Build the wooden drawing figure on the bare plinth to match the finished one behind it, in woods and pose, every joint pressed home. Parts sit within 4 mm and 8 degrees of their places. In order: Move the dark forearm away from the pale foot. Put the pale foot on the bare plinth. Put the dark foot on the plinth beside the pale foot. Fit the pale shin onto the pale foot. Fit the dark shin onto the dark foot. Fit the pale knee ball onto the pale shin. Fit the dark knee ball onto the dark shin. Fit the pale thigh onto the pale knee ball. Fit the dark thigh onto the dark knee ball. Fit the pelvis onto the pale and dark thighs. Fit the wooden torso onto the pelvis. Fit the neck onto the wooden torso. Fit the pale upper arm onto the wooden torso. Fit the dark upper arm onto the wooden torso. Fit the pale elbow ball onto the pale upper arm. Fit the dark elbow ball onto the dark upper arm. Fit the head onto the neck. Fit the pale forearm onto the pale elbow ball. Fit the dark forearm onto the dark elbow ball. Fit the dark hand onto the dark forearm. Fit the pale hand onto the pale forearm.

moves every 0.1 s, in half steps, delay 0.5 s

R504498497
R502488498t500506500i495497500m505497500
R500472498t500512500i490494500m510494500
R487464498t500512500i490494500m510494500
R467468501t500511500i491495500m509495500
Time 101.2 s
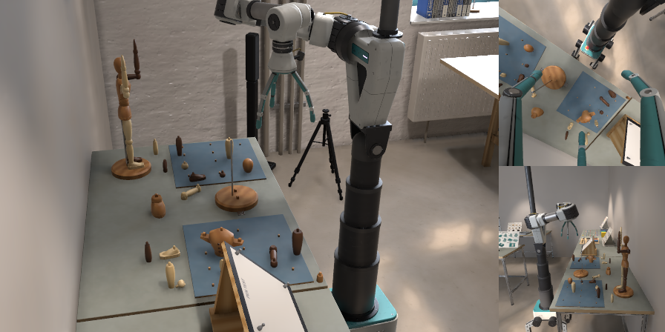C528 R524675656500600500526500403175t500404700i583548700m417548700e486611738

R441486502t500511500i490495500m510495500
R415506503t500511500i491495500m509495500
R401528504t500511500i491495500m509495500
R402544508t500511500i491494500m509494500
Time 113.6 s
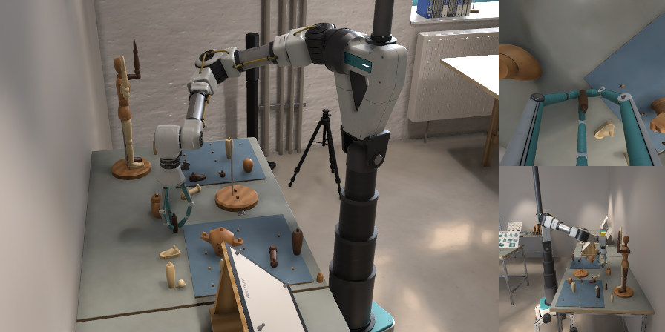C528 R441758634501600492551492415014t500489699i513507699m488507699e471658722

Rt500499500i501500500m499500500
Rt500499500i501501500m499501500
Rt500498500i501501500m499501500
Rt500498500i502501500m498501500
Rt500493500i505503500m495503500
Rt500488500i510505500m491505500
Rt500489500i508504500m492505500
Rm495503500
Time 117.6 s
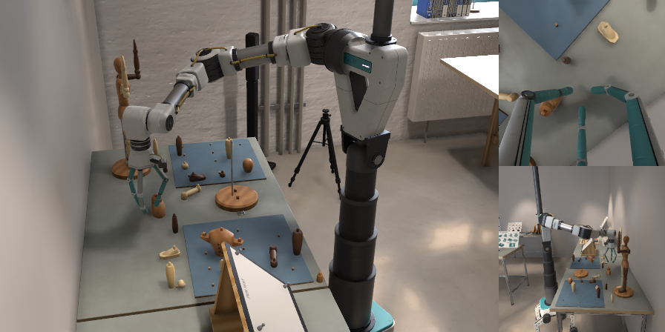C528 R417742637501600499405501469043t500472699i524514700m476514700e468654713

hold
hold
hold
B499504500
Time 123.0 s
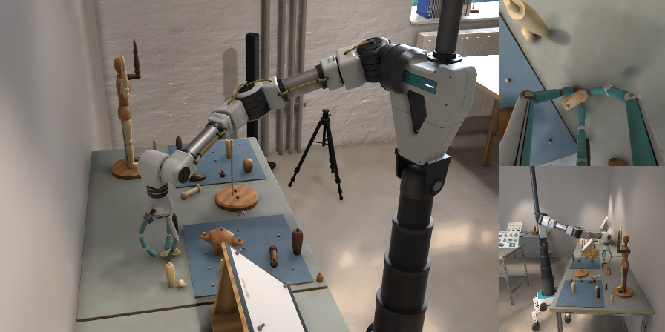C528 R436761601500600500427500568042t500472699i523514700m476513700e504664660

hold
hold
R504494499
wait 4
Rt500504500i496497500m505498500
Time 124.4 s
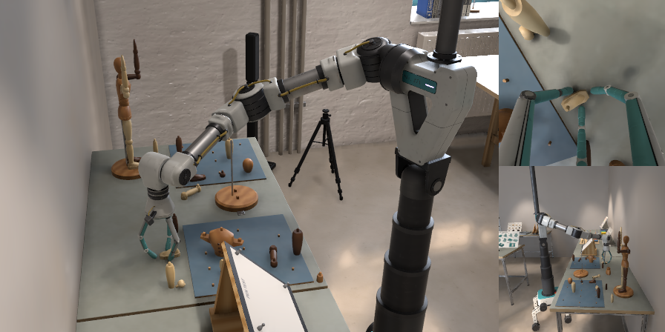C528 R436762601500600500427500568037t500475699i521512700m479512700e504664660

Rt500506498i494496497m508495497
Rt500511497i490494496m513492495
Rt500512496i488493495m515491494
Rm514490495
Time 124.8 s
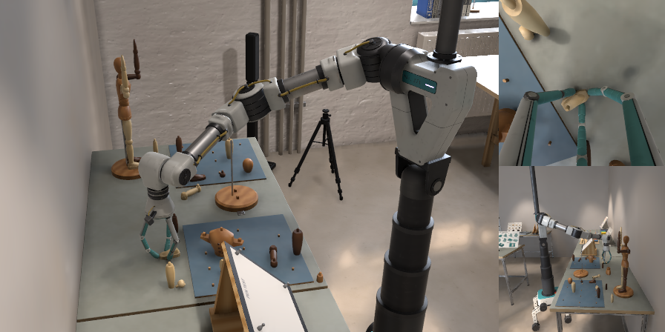C528 R436762601500600500427500568028t500478700i517510700m483510700e504664660

Rt500511497i493497498m512487495
Ri496499499m511485495
Rm509485495
hold
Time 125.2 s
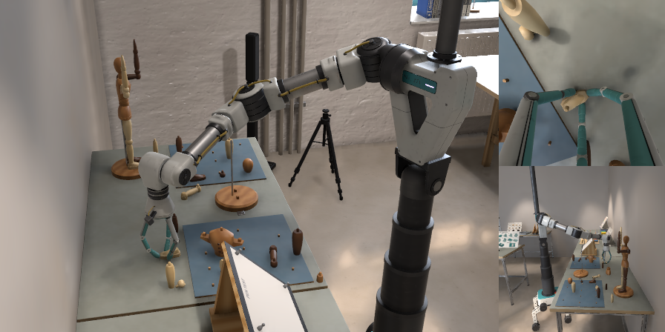C528 R436762601500600500427500568025t500479699i515508699m484510699e504664660

hold
R504472501498496500500t500510497m509484495
R509446504498488500500
R526424515498468500500t500508498i500500501m507486496e491462557
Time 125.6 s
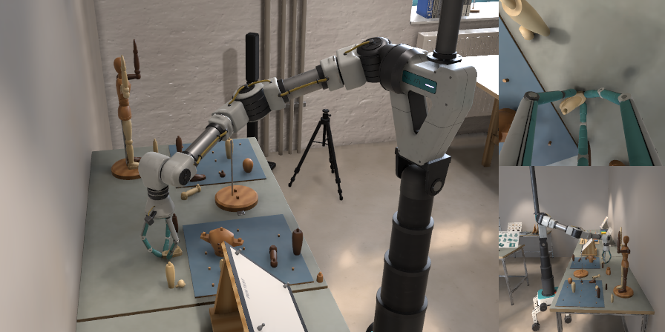C528 R436762601500600500427500568020t500480698i511506697m486511699e504664660

R549420529500446500500t500507499i503502502m506489497
R573428546500428500500
R587442558500416500500t500510497i495497497m510490496
R595458564500412500500t500512496i492495496m511489495
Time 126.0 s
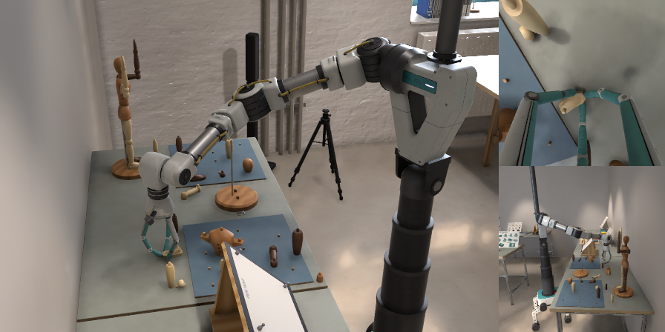C528 R436760601500600500426500567020t500480698i510506697m485510699e503663662

R595472566502410500500t500512496i492495496m512488495
R592482569502410500500t500510497i496497499m511487495e528472598
R588488570502408498500
R586492570502408498500
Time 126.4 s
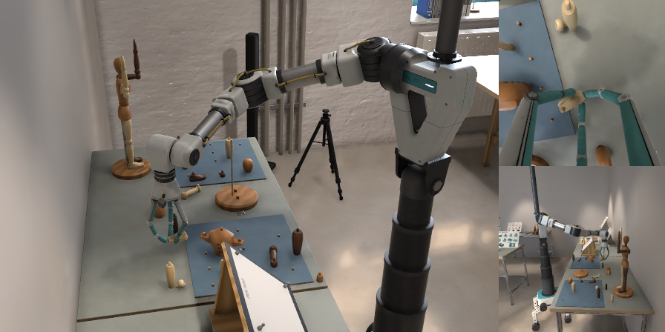C528 R443748605499600500411500545023t500479699i512507699m484509699e503657674

R583496569502410498500
R582500571502410500500
R580500571502410500500
R576502574502410500500
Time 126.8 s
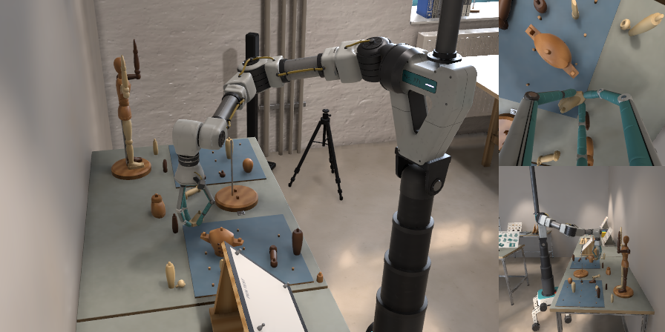C528 R458743616498600499400498494019t500480698i509505697m485509699e507653694

R574504575502410500500
R571506579502410500500
R570508584502410500500
R567510588502410500500
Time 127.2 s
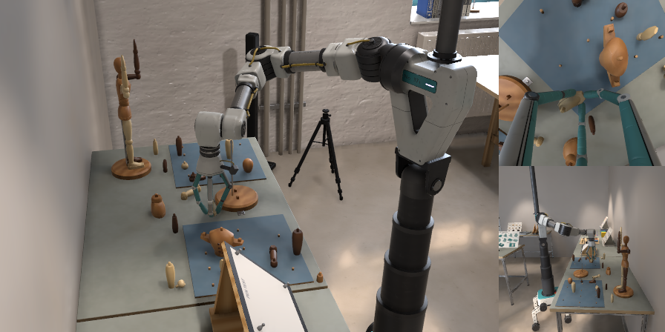C528 R472742628499600499418499443019t500480698i509505697m485509699e514649709

R564512593502408500500
R557514599502408500500
R550514606502410500500
R536516607502416502500
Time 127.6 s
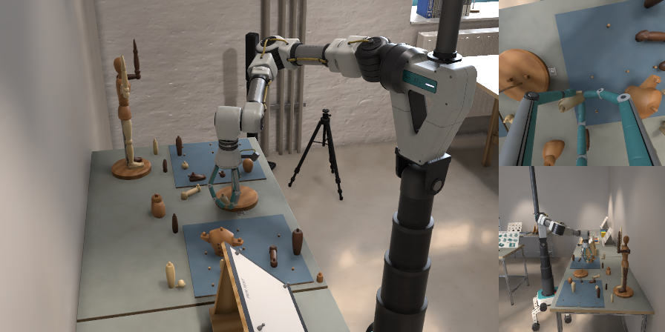C528 R487744643498600500466499406019t500480698i509505697m485509699e526643725

R521518602502426502500
R505522576500446502500
R498524551502464500500
R497518525
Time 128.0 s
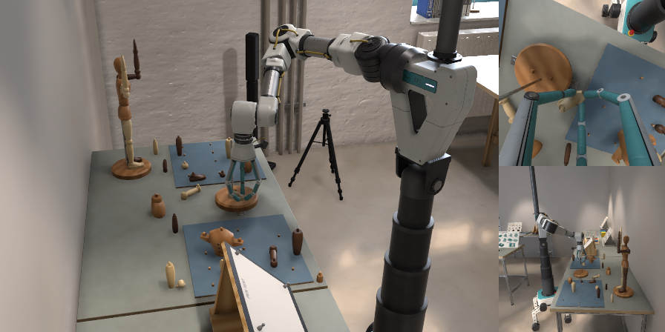C528 R497746659498600500519500402019t500480698i509505697m485508699e538636736

hold
hold
hold
R502496500500500502500
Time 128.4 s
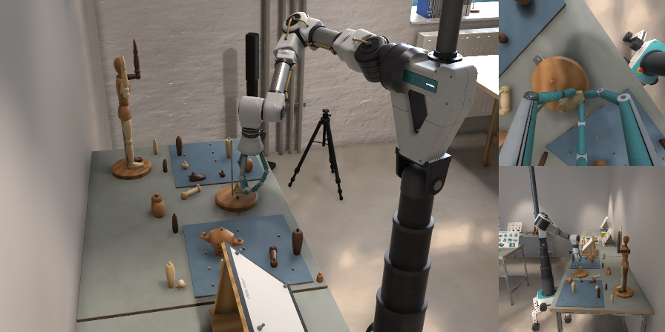C528 R500749675498600499554501416019t500480698i509506697m485508699e546631741

R504498499499496504500i498497499m510487495
R505502497499494504500
R507504496497490507500
R507504494497490507500
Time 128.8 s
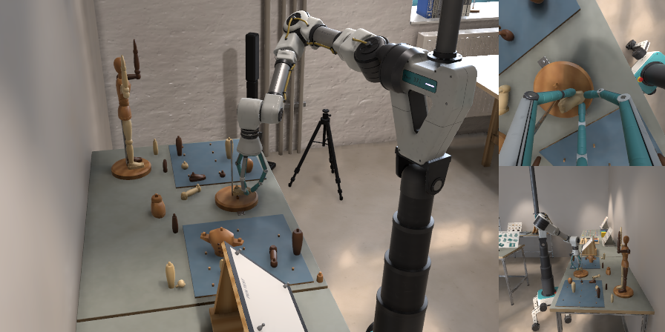C528 R500752678498600500561501421020t500479699i509506697m485509699e546630741

R505504497
R504504499
R502506500500500502500
R502508500
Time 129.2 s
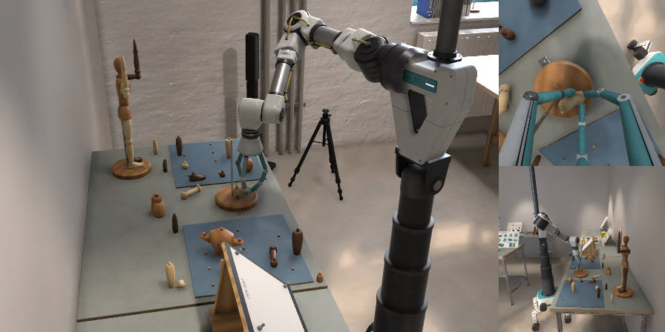C528 R500752678497600500562502422020t500479699i509506697m485509699e547630742

R504510499
R504508499
R504506499
R502504500
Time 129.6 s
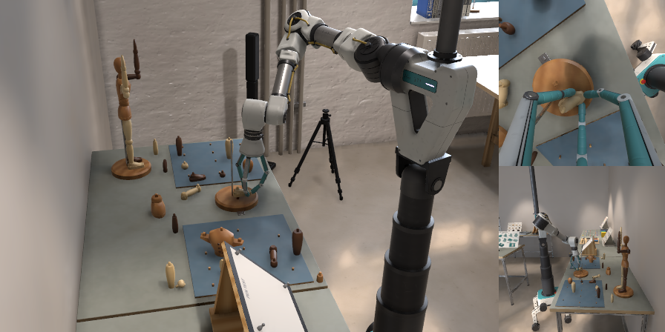C528 R500753677494600498565503424020t500479699i509505697m484509699e547630742

hold
hold
hold
R504498497t500509498i499498499m508490496
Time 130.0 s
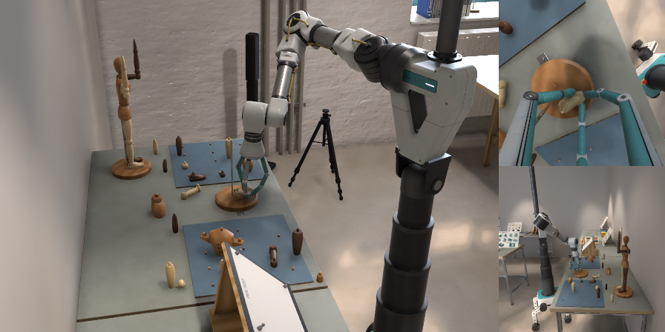C528 R500755677494600499565503424020t500479699i509505697m484509699e546630741

Rt500503499i500499500m503497499
Rt500499500i501500500m499500500
Rt500499500i501501500m499500500
Rt500498500i502501500m498500500
Rt500498500i502502500m498501500
Rt500494500i507504501m494503500
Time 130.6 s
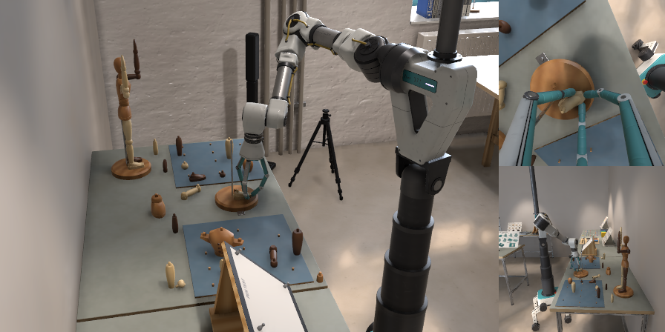C528 R500756677494600499565503424021t500478699i510505697m484510699e546631741

Rt500493500i512507501m493504500
Rt500496501i511506502
Rt500500501i507504501
Ri503502501
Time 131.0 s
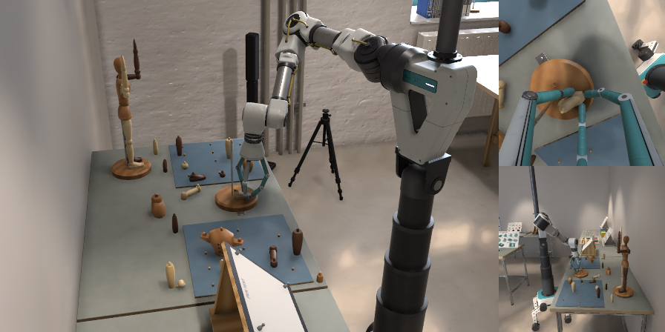C528 R500756677494600499565503424026t500476699i512506697m482511700e546631741

Rt500501500
hold
hold
hold
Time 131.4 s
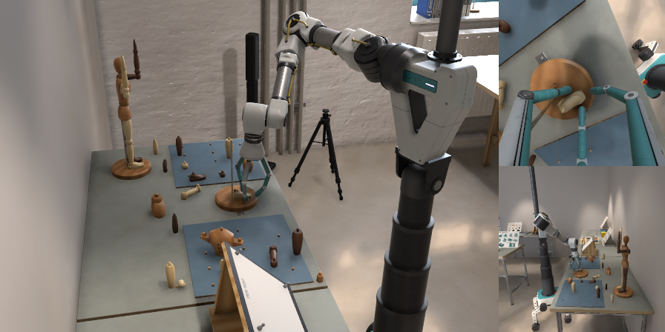C528 R500756677494600499565503424044t500469700i523513699m475515700e546631741

hold
R504494501i501500500
R505478503e515494511
R508460511500498500500
R515452534
R519456562502494498500
R506468589502494498500
R485480607502492498500e553466520
R455490611501490496500e533478514
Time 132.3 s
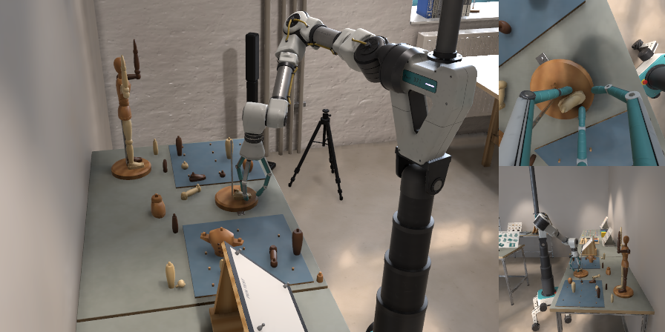C528 R500755678494600499565503424045t500471700i525514699m475515700e547630742

R429496602501490496500e507502503
R406498589501490496500e478516492
R390500573502490498500
R379500559502488498500
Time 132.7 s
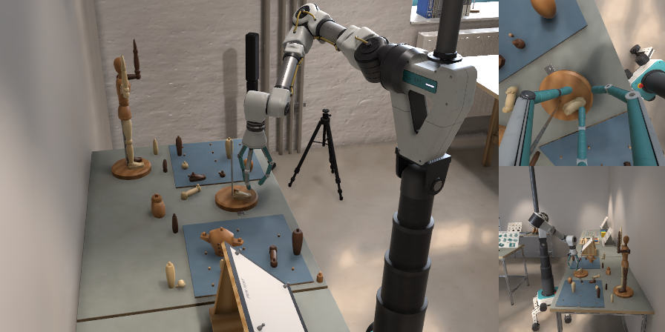C528 R502748689495600499568503426045t500471700i525514699m475515700e558622747

R375502550504488497500
R377502539504490497500
R386504529502492498500
R408506519502494500500
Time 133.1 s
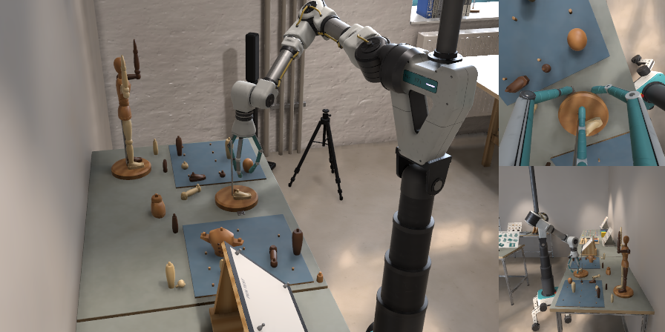C528 R492748705497600499571501430045t500471700i525514699m475515700e558622747

R433508512502496500500
R464504505
R486500501
hold
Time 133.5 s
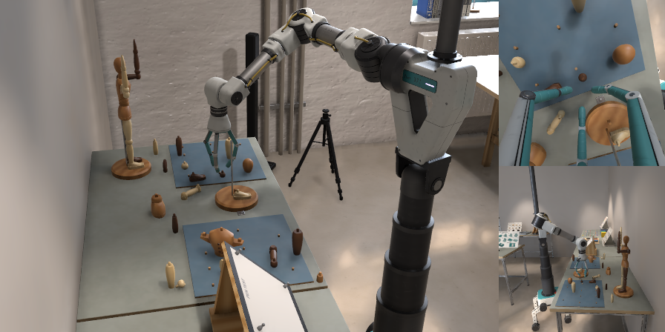C528 R471748715499600499576500435045t500471700i525514699m475515700e547629742

hold
hold
R504516499t500502500i498499500m502499500
R504532499t500505499i494497499m506496499
